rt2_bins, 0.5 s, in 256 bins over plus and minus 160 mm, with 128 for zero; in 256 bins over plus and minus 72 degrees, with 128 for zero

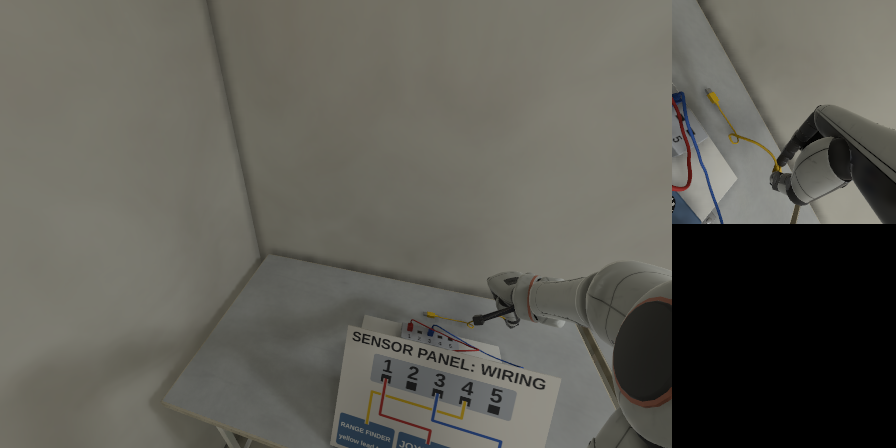R 604 -168 163, 11 -39 -91, 98 19 4, 3, tips 22 48 176, 23 80 178, 9 64 89, -14 61 80, -31 59 72. Base. Camera 27 177 815, 79 19 -58, 24 -97 0

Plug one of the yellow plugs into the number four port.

0 127 142 129 129 127 130 255 128 128 128 128 128 128 128 128 129 128 128 128 128 128 129 128 128 128
